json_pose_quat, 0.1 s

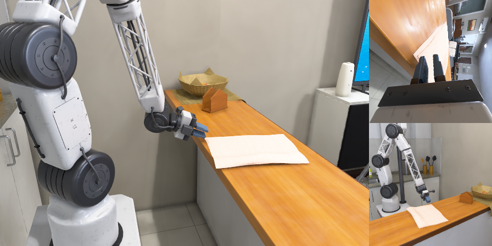R 462 242 38, 92 -11 -38, 37 -10 92, 15. Camera 125 -786 504, 23 90 -37, 97 -25 0
{"arm": {"position": [0.462, 0.242, 0.038], "rotation": [0.407, 0.635, 0.534, 0.381], "gripper": 0.015}}

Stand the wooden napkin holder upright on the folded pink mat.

{"arm": {"position": [0.449, 0.243, 0.044], "rotation": [0.406, 0.635, 0.535, 0.380]}}
